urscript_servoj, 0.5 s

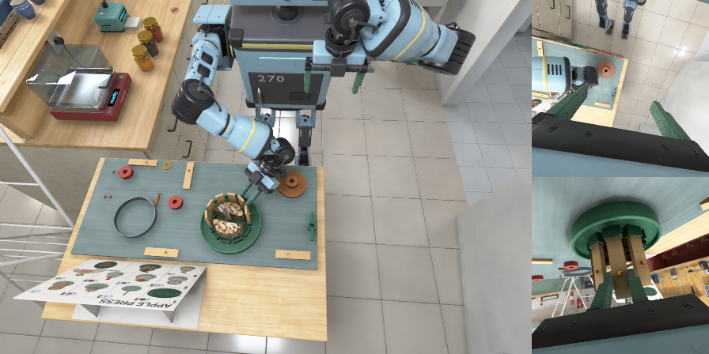R joints 118 4 -125 99 62 -97 142, 518 -115 128, 59 -57 -57, 69 72 0, 27. L joints 138 29 -73 97 127 -115 81, 344 123 478, 0 0 -100, 0 100 0, 110. Torso joints 489. Base. Camera 898 24 1051, -45 -7 -89, -8 100 -4
servoj([2.0530, 0.0618, -2.1888, 1.7270, 1.0833, -1.6877, 2.4832]) # right
rq_move(193) # right
servoj([2.4080, 0.4998, -1.2824, 1.6846, 2.2094, -2.0145, 1.4126]) # left
rq_move(0) # left
set_torso([0.489])
set_base([0.000, 0.000, 0.0000])

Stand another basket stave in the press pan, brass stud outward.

servoj([2.0280, 0.0554, -2.1988, 1.7138, 1.0658, -1.6831, 2.4928]) # right
rq_move(255) # right
set_base([0.000, 0.000, 0.0001])
